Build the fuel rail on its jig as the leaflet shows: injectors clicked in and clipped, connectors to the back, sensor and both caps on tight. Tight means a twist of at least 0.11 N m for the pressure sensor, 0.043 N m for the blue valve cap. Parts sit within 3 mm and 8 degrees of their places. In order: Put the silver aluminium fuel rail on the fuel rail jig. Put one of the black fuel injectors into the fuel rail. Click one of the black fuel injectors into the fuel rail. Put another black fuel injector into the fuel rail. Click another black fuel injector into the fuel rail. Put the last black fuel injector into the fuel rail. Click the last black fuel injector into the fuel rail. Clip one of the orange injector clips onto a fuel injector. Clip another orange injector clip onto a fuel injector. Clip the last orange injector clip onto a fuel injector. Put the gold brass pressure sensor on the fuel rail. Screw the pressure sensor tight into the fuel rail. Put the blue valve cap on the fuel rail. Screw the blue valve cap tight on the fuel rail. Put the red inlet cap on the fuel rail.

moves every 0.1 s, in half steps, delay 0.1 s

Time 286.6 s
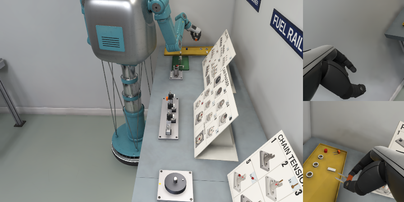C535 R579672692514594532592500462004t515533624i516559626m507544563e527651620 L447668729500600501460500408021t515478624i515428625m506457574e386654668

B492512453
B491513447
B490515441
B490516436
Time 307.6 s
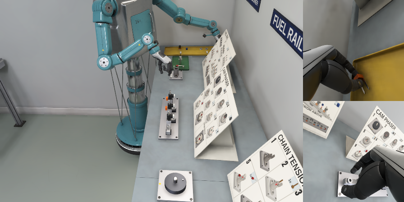C535 R510668558500600500582500442021t515522625i515572626m506543574e424649564 L633703704522597513449500586001t516466624i516442626m506456574e546631718

Lt500496499i501505498m500500499
Lt501491497i502509496m500500497
Lt501486495i502512495
Li502511496m500500497
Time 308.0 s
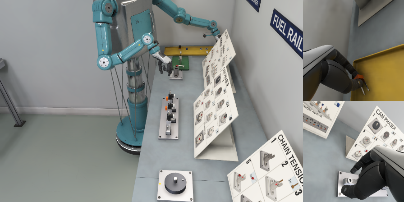C535 R510668558500600500582500442021t515522625i515572626m506543574e424649564 L633703703522597513449500586000t515465624i516444625m506456573e546631717

L500488500t501487496i502512496m500500497
L500466500m500500497
L501438502m500500497
L500416500
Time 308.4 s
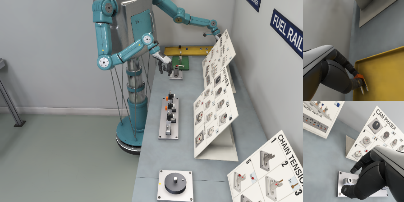C535 R510668558500600500582500442021t515522625i515572626m506543574e424649564 L633700703522597513449500586000t515464624i517444626m506456570e545631719

L500400500t502488496m500500497
L498396501
L498410501
L500436500m500500497
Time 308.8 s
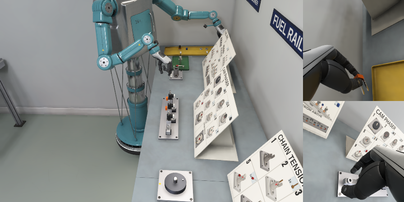C535 R510668558500600500582500442021t515522625i515572626m506543574e424648564 L633678703522596514449500586000t515464624i517444626m507456566e542627730

L502464499
L502484499
hold
L500500500
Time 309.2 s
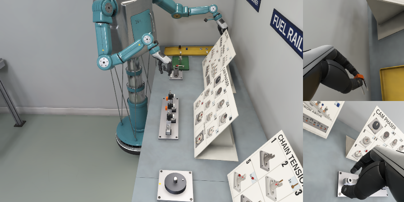C535 R510668558500600500582500442021t515522625i515572626m506543574e424649564 L633671703522597513449500586000t515464624i517444626m507456564e543626732

hold
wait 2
B499496504
B497485515
B495470531
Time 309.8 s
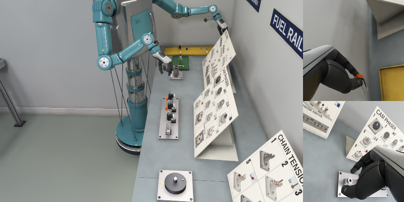C535 R511668558500600500583500444021t515522625i515572626m506543574e423649562 L631672705522597513447500585000t515464624i517444626m507456564e539626731

B494456545
B493448553
B493446555
B494450551
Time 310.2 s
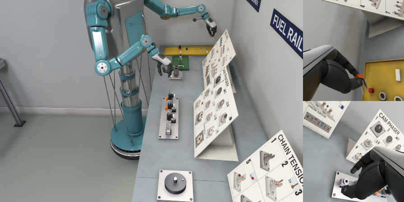C535 R509668552500600500589500455021t515522625i515572626m506543574e423649548 L609671714520597516437500577000t515464624i517444626m507456564e520626729

Lt503488496m500499499 B495459542
B496473528
B498488512
hold
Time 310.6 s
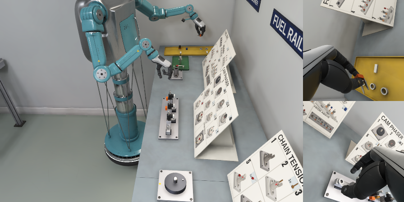C535 R509668546500600500594500465021t515522625i515572626m506543574e424648530 L590671718518597519428500570000t516464624i517444626m507455563e496626723

hold
hold
hold
hold
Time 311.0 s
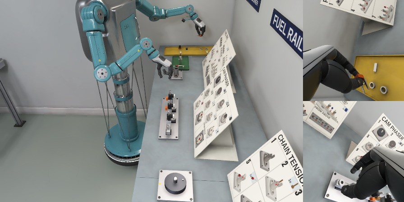C535 R510668547500600500594500465021t515522625i515572626m506543574e424649530 L591671719518597518429500570000t516464624i517444626m507455563e497626723

hold
hold
L485484476500502500500
L472474451500504500500
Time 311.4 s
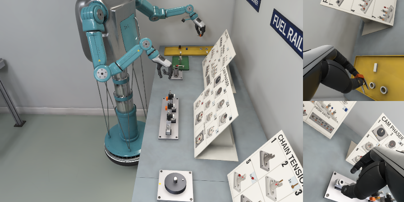C535 R510668547500600500594500465021t515522625i515572626m506543574e424649530 L590670717518597518429500570000t516464624i517444626m507455563e495626724

L468500446498506501500
L473540454
L483578470498504501500
L490598484500504500500
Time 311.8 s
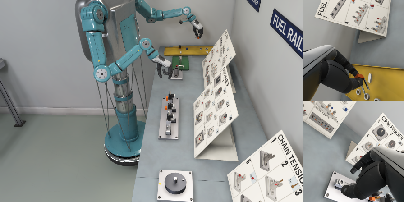C535 R509668547500600500594500465021t515522625i515572626m506543574e424648530 L585674708519597517431500572000t516464624i517444626m507455563e491629724

L495600493500504500500
L499590496
L499568498
L500544500
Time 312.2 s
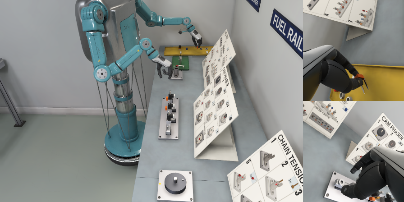C535 R510668547500600500594500465021t515522625i515572626m506543574e424649530 L584694707519597517432500574000t516464624i517444626m507455563e491635718

L500520500
hold
hold
hold
L499508503497502499500
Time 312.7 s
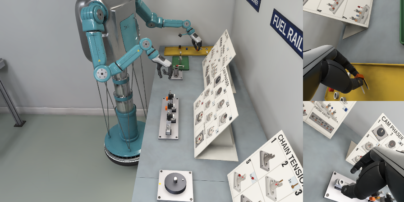C535 R510668547500600500594500465021t515522625i515572626m506543574e424649530 L584698706519597517432500574000t516464624i517444626m507455563e491636715

L499518504496504495500
L499522504
L499520503
L500514500
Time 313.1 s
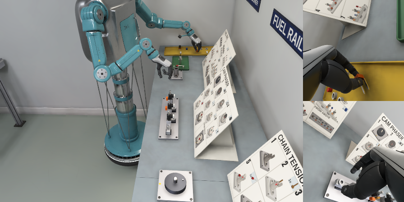C535 R510668547500600500594500465021t515522625i515572626m506543574e424649530 L584701707521597515434503575000t516464624i517444626m507455563e491637714

L500512500
L502508499
hold
hold
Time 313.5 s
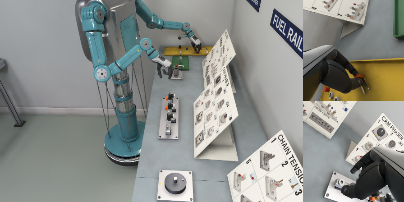C535 R509668547500600500594500465021t515522625i515572626m506543574e424648530 L584703707521597515434503575000t516464624i517444626m507455563e492637713

hold
L500500500t501494498i501506498
Lt501500500i500501500
Lt500501500i500499500
Lt500501500i500498500
L501500502t500502500i500498500
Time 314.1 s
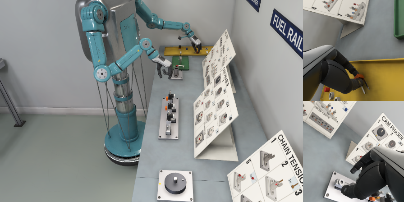C535 R509668547500600500594500465021t515522625i515572626m506543574e424649530 L584703707521597515434503575002t516466624i517443626m507455563e492637713

Lt500503500i500497500
Lt500509500i499490500m500501504
Lt499510500i499488500
Lt499507500i499491500m500501508
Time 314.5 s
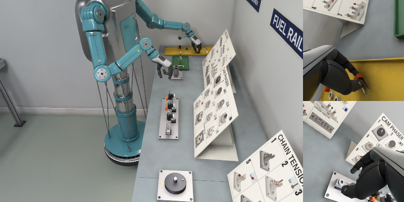C535 R510668547500600500594500465021t515522625i515572626m506543574e424649530 L584703707521597515434503575010t516471624i516437626m507456565e492637713

Lm500500505
Lm500500506
R521506499t500495500i500505500 L500482500t500503500i500498499m500501503
R556518501t500494500 L500450500m500500503
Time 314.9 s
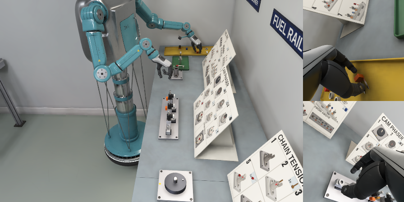C535 R510668547500600500594500465021t515522625i515572626m506543574e425649531 L584703707521597515434503575018t515476624i516430626m507456572e492637714

R579522502 L499420498499498503500
R579516502i500502500 L496402495
R562508501 L489402481497494503500
R540502500 L477414459495490504500
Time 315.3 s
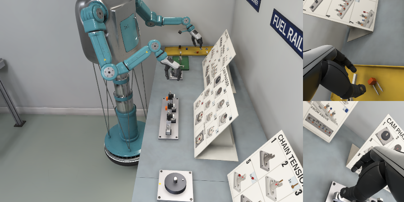C535 R525672548499600500594501465029t515516625i515577626m506543574e438648534 L584686706520597515433503574021t515479624i516428625m507456574e488633721

R521500499 L465434436496488506500e477508506
L454454419494486506500
L448472408494484506500
L446484402492484507500
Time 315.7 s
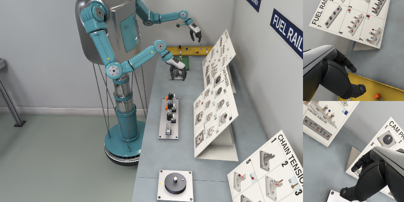C535 R529672547500600500594500465029t515516625i515578626m506543574e440647535 L576673692515598513426503567021t515479624i516428625m507456574e483636721

L445492399493484509500
R500500500 L444498397493482509500
L444500397494482506500e482542443
L442500397493484505500e479542435
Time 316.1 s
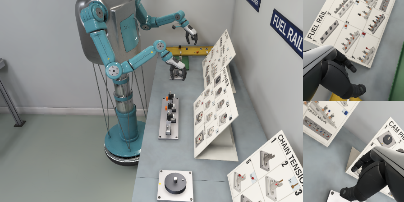C535 R529672548500600500594500465029t515516625i515578626m506543574e440647535 L565672674509599510419502559021t515479624i516428625m507456574e480642715

L442498397491484505500
L445498399491484505500
L445496399494484506500
L443492399494484506500
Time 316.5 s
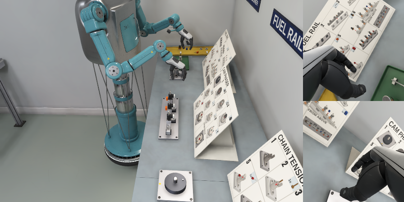C535 R529672548500600500594500465029t515516625i515578626m506543574e440647535 L553671652505600506412502548021t515479624i516428625m507456574e476650701

L448486406493486505500
L453482417493486505500e498510446
L465484436495490504500e508504468
L477490459496494501500e506502481
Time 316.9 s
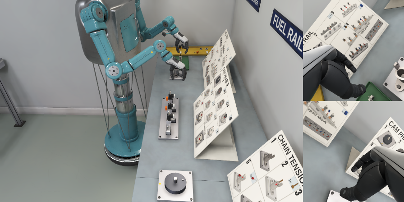C535 R529672547500600500594500465029t515516625i515578626m506543574e440647535 L542669632501600501408501538021t515479624i516428625m507456574e474654687

L488496479
hold
hold
hold
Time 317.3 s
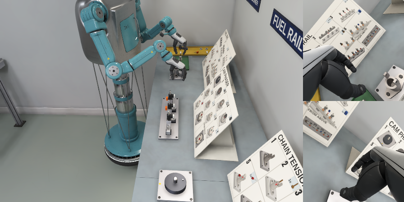C535 R529672548500600500594500465029t515516625i515578626m506543574e440647535 L539667626501600500406501535021t515479624i516428625m507456574e475654684

hold
hold
L501502502
hold
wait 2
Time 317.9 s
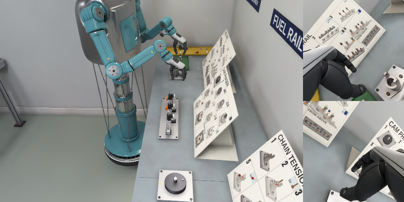C535 R529672548500600500594500465029t515516625i515578626m506543574e440647535 L539668627501600500407501536021t515479624i516428625m507456574e475654684

B500501502
B501501508
B503501517
L500500500 B504502527
B505503536
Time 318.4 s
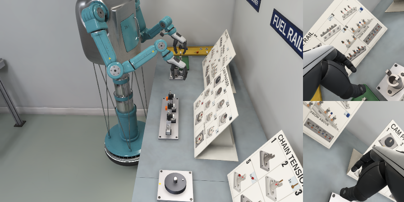C535 R532672551500600500595500468029t515516625i515578626m506543574e445647536 L540668631501600500405501532021t515479624i516428625m507456574e473654687

B506504544
B507505551
B508505558
B509505564
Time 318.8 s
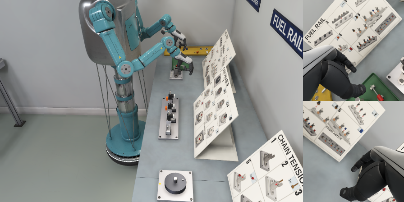C535 R544672567500600500598500482029t515516625i515578626m506543574e462647540 L541668647501600500402501519021t515479624i516428625m507456574e466654693

B510506569
B511506574
B511507577
B511507579
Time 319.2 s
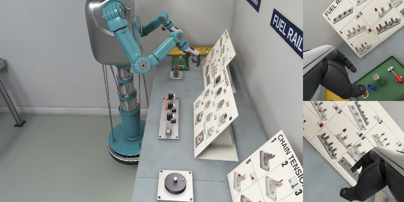C535 R559672594500600500600500504029t515516625i515578626m506543574e484647550 L538668671501600500400501497021t515479624i516428625m507456574e454654700

B511507580
B511507580
B511507579
B511507578
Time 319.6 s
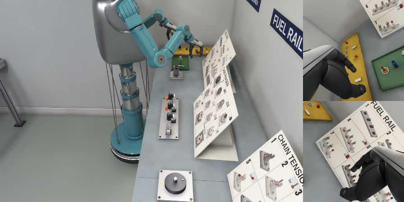C535 R567672628500600500596500528029t515516625i515578626m506543574e506647567 L528668697501600500404501473021t515479624i516428625m507456574e440654705

B510507575
B509506570
B509506565
B509505559
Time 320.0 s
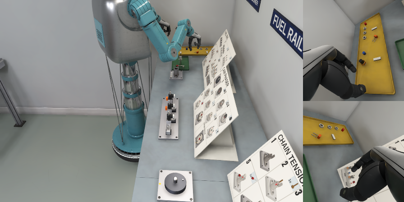C535 R568672656500600500588500547029t515516625i515578626m506543574e518647581 L516668717501600500411501454021t515479624i516428625m507456574e430654707

B508504552
B506504545
B505503537
B504502528
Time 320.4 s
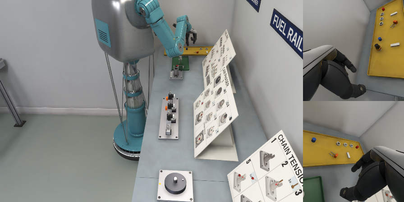C535 R564672681500600500579500562029t515516625i515578626m506543574e529647599 L502668731501600500421501439021t515479624i516428625m507456574e418654706

B503502519
B501501510
hold
hold
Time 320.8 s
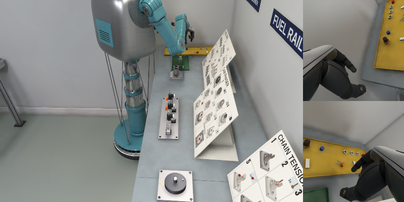C535 R562672687500600500576500565029t515516625i515578626m506543574e530647603 L497668735500600500424501435021t515479624i516428625m507456574e416654705

hold
hold
hold
hold
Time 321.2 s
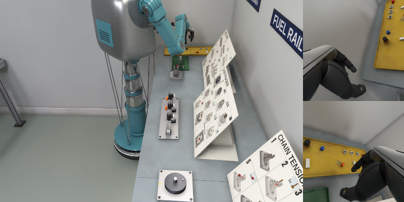C535 R562672687500600500576500565029t515516625i515578626m506543574e530647603 L497668734500600500424501435021t515479624i516428625m507456574e416654705

hold
R530500523509500507500
R559502547516500515500
R574506559521498518500
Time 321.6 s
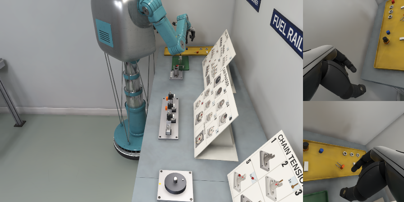C535 R567672692495600505576501565029t515516625i515578626m506543574e532646606 L497668734500600500424501435021t515479624i516428625m507456574e416654705

R572514559523498517500
R567528552523498517500
R558542545521500516500
R544554535517500513500
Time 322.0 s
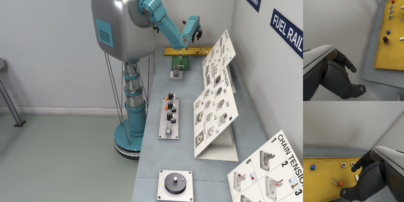C535 R579676702483597518575501566030t515516625i515578626m506543574e536642612 L497668734500600500424501435021t515479624i516428625m507456574e416654705

R528556524513500508500e510486518
R513546512508500506500e510490505
R505532502e508494499
R502516499
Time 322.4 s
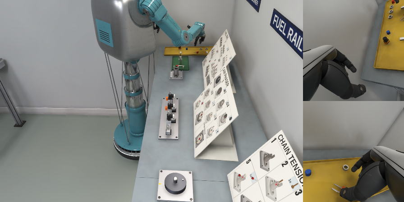C535 R584687707477594525575501567030t515516625i515578626m506543574e539639617 L497668734500600500424501435021t515479624i516428625m507456574e416654705

R500506500
hold
hold
hold
R501514502t500506500i500495500
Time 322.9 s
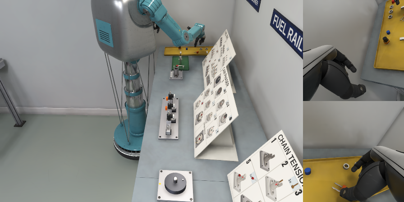C535 R584688707477594525575500566030t515516625i515578626m506543574e539639617 L497668734500600500424501435021t515479624i516428625m507456574e416654705

R501530502500502500500
R500544500t500506500i500495500
R500550500t500505500i500494500
R502550499t500505500i500494500
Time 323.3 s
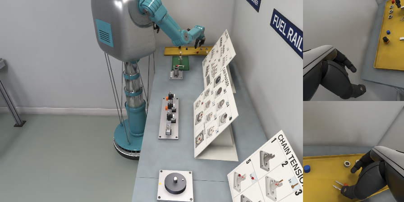C535 R584693707477594526575500566022t515521625i515573626m506543574e538639618 L497668734500600500424501435021t515479624i516428625m507456574e416654705

R502542499t500505500i500494500
R500530500t500505500i500494500
R500520500t500505500i500494500
Rt500505500i500494500
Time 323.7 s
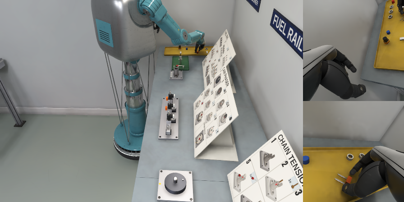C535 R584702707477594526575500566013t515527625i515566626m506543574e537638621 L497668734500600500424501435021t515479624i516428625m507456574e416654705

Rt500505500i500494500
Rt500505500i501494500
Rt500501499i500497499
Rt500506498i501493498m500500499
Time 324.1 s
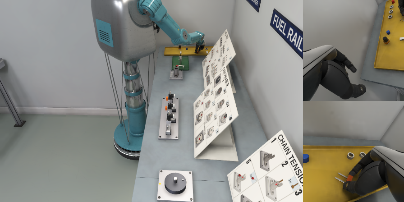C535 R584703707477594526575500566006t515531625i515561626m506543574e537638622 L497668734500600500424501435021t515479624i516428625m507456574e416654705

Rt501511496i502489496m500500497
Rt501515495i502487495
R500490500t501514496m500500497
R500470500t501514496i502487495m500500497
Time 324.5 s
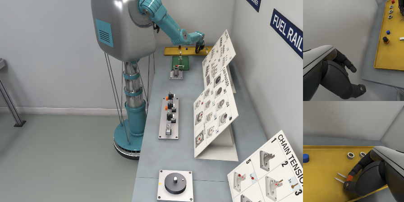C535 R584703707477594526575500566004t515532624i516559626m506543572e537638622 L497668734500600500424501435021t515479624i516428625m507456574e416654705

R500446500502504499500m500500497
R499428498500506500500i502487496m500500497
R498416494500510500500
R497412486500516500500m500500497
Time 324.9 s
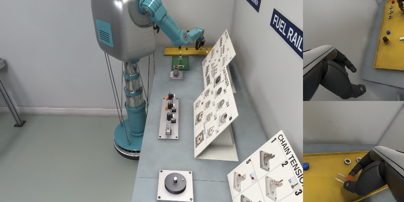C535 R584691707478594527577500563004t515532624i516559625m507544568e537640616 L497668734500600500424501435021t515479624i516428625m507456574e416654705

R496422470500522500500
R494436453500530500500
R491452439501534502500m500500497
R490466429501538502500
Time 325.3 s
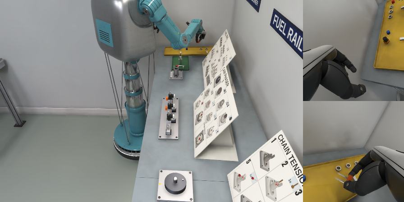C535 R584675699484594531588499548004t515532624i516559626m507544566e534644608 L497668734500600500424501435021t515479624i516428625m507456574e416654705

R490480423500538500500
R489490421498538501500m500501499e468522452
R488496419498540501500
R488500419501540502500
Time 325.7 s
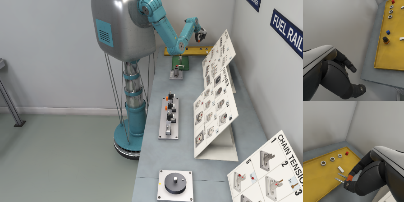C535 R582671684493594534597499523004t515532624i516559626m507544563e527649598 L497668734500600500424501435021t515479624i516428625m507456574e416654705

R490504423500536500500
R490504431498532501500
R492504448498524501500
R495502468498516501500
